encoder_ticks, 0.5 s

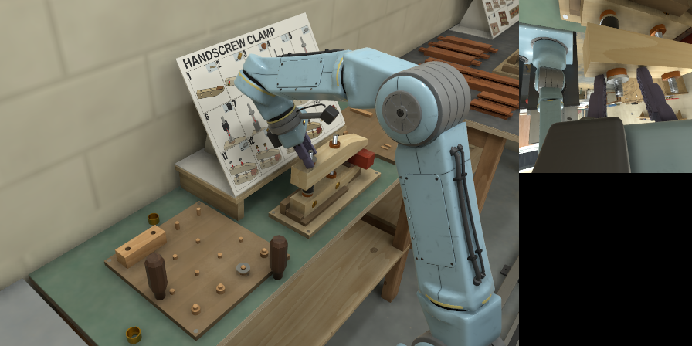R joints 18 19 11 90 -62 119 -74, 454 -132 148, -44 -25 -86, 49 -87 0, 37. Torso joints 300. Base. Camera 16 533 665, 53 -63 -57, -76 -65 0
2258,2266,2178,3074,1346,3400,1205,37,300,0,0,2048

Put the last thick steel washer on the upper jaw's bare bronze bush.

2192,2235,2183,3030,1296,3550,1175,37,300,0,0,2048
